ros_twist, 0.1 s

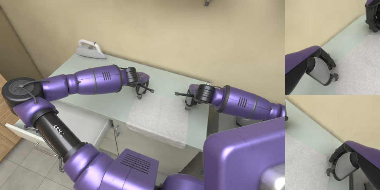R 755 178 928, 1 0 -100, 100 1 1, 34, tips 27 52 217, 37 112 219, 7 112 219, -22 113 212, -48 117 191. L 722 520 927, 1 0 -100, -100 0 -1, 34, tips 26 -52 218, 37 -112 219, 7 -112 219, -22 -113 213, -48 -117 191. Camera 6 308 1807, 62 18 -77, 34 -94 6

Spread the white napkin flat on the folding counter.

right_twist: {linear: {x: 0.017, y: -0.010, z: -0.011}, angular: {x: 0.00, y: 0.00, z: 0.00}}
right_gripper: {position: 0.034}
right_thumb: {thumb_x: 0.000, thumb_y: 0.000, thumb_z: 0.000}
right_index: {index_x: 0.000, index_y: 0.000, index_z: 0.000}
right_middle: {middle_x: 0.000, middle_y: 0.000, middle_z: 0.000}
right_ring: {ring_x: 0.000, ring_y: 0.000, ring_z: 0.000}
right_little: {little_x: 0.000, little_y: 0.000, little_z: 0.000}
left_twist: {linear: {x: 0.000, y: 0.000, z: 0.000}, angular: {x: 0.00, y: 0.00, z: 0.00}}
left_gripper: {position: 0.034}
left_thumb: {thumb_x: 0.000, thumb_y: 0.000, thumb_z: 0.000}
left_index: {index_x: 0.000, index_y: 0.000, index_z: 0.000}
left_middle: {middle_x: 0.000, middle_y: 0.000, middle_z: 0.000}
left_ring: {ring_x: 0.000, ring_y: 0.000, ring_z: 0.000}
left_little: {little_x: 0.000, little_y: 0.000, little_z: 0.000}
